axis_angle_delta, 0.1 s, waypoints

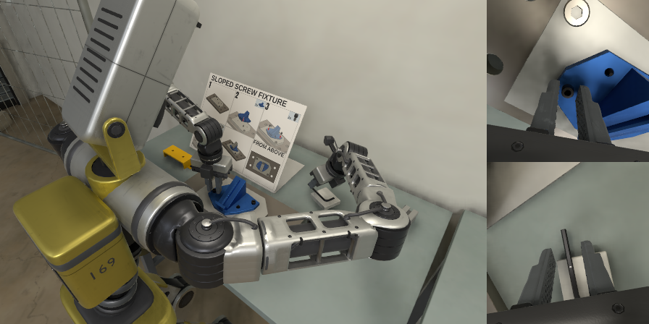R 562 -155 54, 18 47 -87, 93 -36 0, 30. L 320 66 68, 1 0 -100, 37 -93 0, 20. Base. Camera -119 -455 713, 58 52 -63, 66 -75 -1

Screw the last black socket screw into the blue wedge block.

right position: 0.0 0.0 0.0; rotation: -0.19 0.32 -0.93 0.9
left position: -0.1 0.0 0.0; rotation: -0.02 0.01 1.00 22.9
base: -0.1 0.0 -0.1
